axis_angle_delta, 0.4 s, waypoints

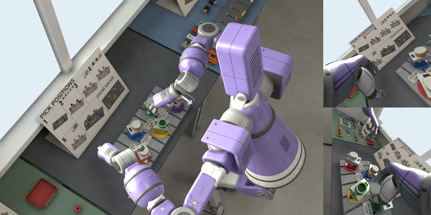R 385 91 161, 0 0 -100, 73 68 0, 31, tips 16 23 124, 25 69 125, 7 69 125, -10 43 56. L 440 391 181, 0 0 -100, -99 17 0, 53, tips 15 -13 124, 24 -80 125, 6 -81 125, -10 -40 66. Base. Camera 32 742 1623, 22 -40 -89, -85 -52 2

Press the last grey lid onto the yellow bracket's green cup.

right position: -2.1 2.8 -2.3; rotation: 0.13 0.05 0.99 3.0; gripper: 1.7; thumb: 0.3 3.3 -1.2; index: -0.3 -1.7 -0.6; middle: -0.1 -1.7 -0.7; ring: 0.0 0.0 0.0
left position: 0.0 0.0 0.0; rotation: -0.88 -0.45 -0.17 0.1; gripper: 5.4; thumb: 0.0 0.0 0.0; index: 0.0 0.0 0.0; middle: 0.0 0.0 0.0; ring: 0.0 0.0 0.0
base: -0.1 0.0 0.0
